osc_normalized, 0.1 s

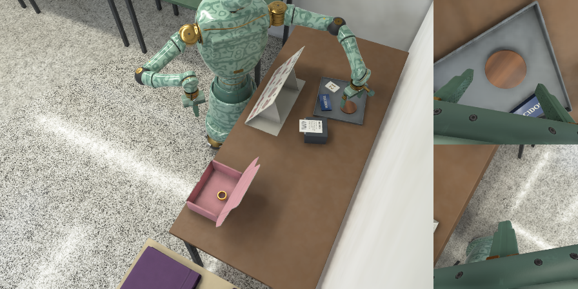R 446 -310 167, 26 0 -97, 0 -100 0, 0. L 551 506 67, 0 0 -100, 27 -96 0, 106. Base. Camera 1595 -400 1715, -52 8 -85, 26 96 -7

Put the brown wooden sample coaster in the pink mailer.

[0.000, 0.000, 0.000, 0.000, 0.000, 0.000, 1.00, 0.000, -0.001, -0.073, 0.000, 0.000, 0.000, -0.93, 0.000, 0.000, 0.000]
